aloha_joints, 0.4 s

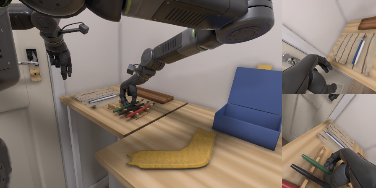R joints 40 86 -63 108 95 -33 -27, 386 -382 27, 0 0 -100, 78 63 0, 16, tips 15 31 125, 24 63 126, 6 63 125, -10 40 66, -21 39 59. L joints 85 -4 -88 93 47 -98 96, 428 -133 149, 0 1 -100, -100 -4 0, 38, tips 15 -20 125, 24 -73 126, 6 -73 125, -10 -41 66, -22 -39 59. Torso joints 327. Base. Camera -242 -285 273, 93 -22 -30, -22 -97 3
[1.479, -0.065, -1.537, 1.631, 0.821, -1.708, 1.671, 0.40, 0.015, -0.020, 0.125, 0.024, -0.073, 0.126, 0.006, -0.073, 0.125, -0.010, -0.041, 0.066, -0.022, -0.039, 0.059, 0.691, 1.496, -1.099, 1.880, 1.665, -0.580, -0.473, 0.17, 0.015, 0.031, 0.125, 0.024, 0.063, 0.126, 0.006, 0.063, 0.125, -0.010, 0.040, 0.066, -0.021, 0.039, 0.059, 0.327, 0.000, 0.000, 0.000]

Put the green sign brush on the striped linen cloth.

[1.478, -0.065, -1.537, 1.630, 0.821, -1.708, 1.671, 0.40, 0.015, -0.020, 0.125, 0.024, -0.073, 0.125, 0.006, -0.074, 0.125, -0.010, -0.040, 0.066, -0.021, -0.040, 0.058, 0.691, 1.495, -1.099, 1.879, 1.665, -0.580, -0.473, 0.07, 0.015, 0.033, 0.124, 0.024, 0.057, 0.125, 0.006, 0.055, 0.125, -0.010, 0.040, 0.065, -0.021, 0.039, 0.059, 0.327, 0.000, 0.000, 0.000]
